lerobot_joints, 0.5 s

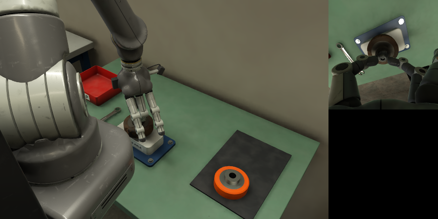R joints -44 37 -31 132 45 27 89, 432 103 130, 0 0 -100, -59 -80 0, 21, tips 0 -24 158, 30 124 157, 0 21 160, -30 124 157. Torso joints 936. Base. Camera -142 -325 727, 67 38 -63, 48 -88 -2
{"j1.pos": -43.8, "j2.pos": 37.4, "j3.pos": -30.8, "j4.pos": 131.7, "j5.pos": 44.8, "j6.pos": 27.2, "j7.pos": 88.7, "grip.pos": 14, "thumb_x.pos": 0.0, "thumb_y.pos": -23.6, "thumb_z.pos": 158.0, "index_x.pos": 30.3, "index_y.pos": 124.4, "index_z.pos": 156.8, "middle_x.pos": 0.0, "middle_y.pos": 20.6, "middle_z.pos": 159.7, "ring_x.pos": -30.3, "ring_y.pos": 124.3, "ring_z.pos": 156.8, "t1.pos": 935.7, "forward.pos": 0.0, "left.pos": 0.0, "turn_left.pos": 0.0}

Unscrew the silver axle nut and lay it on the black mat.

{"j1.pos": -57.5, "j2.pos": 44.3, "j3.pos": -45.9, "j4.pos": 131.8, "j5.pos": 57.5, "j6.pos": 38.0, "j7.pos": 136.9, "grip.pos": 13, "thumb_x.pos": 0.0, "thumb_y.pos": -23.6, "thumb_z.pos": 157.9, "index_x.pos": 30.3, "index_y.pos": 124.5, "index_z.pos": 156.7, "middle_x.pos": 0.0, "middle_y.pos": 20.1, "middle_z.pos": 159.5, "ring_x.pos": -30.3, "ring_y.pos": 124.3, "ring_z.pos": 156.7, "t1.pos": 935.7, "forward.pos": 0.2, "left.pos": 0.0, "turn_left.pos": 0.0}
